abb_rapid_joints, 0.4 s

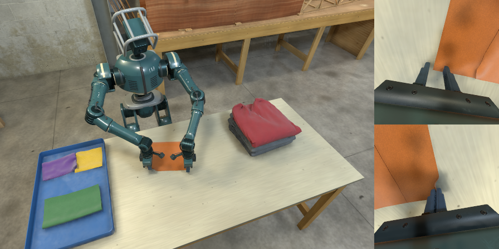R joints 88 17 -115 73 -84 65 -17, 522 -87 824, 0 0 -100, 96 -29 0, 2. L joints 80 12 -104 46 -86 73 -72, 595 125 820, -1 0 -100, -96 29 1, 34. Torso joints 402. Base. Camera 1325 -137 1938, -67 24 -70, 33 94 0
T_ROB_R: MoveAbsJ [88.2,16.5,-115.4,73.3,-84.1,64.8,-17.0], vmax, fine, tool0;
T_ROB_R: g_MoveTo 2.1;
T_ROB_L: MoveAbsJ [80.2,11.6,-104.0,46.1,-85.7,72.6,-71.8], vmax, fine, tool0;
T_ROB_L: g_MoveTo 33.8;
Set_torso [401.8];
Set_base [0.0,0.0,0.0];

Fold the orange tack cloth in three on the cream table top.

T_ROB_R: g_MoveTo 4.9;
T_ROB_L: MoveAbsJ [80.7,12.9,-104.1,48.7,-85.9,72.6,-70.6], vmax, fine, tool0;
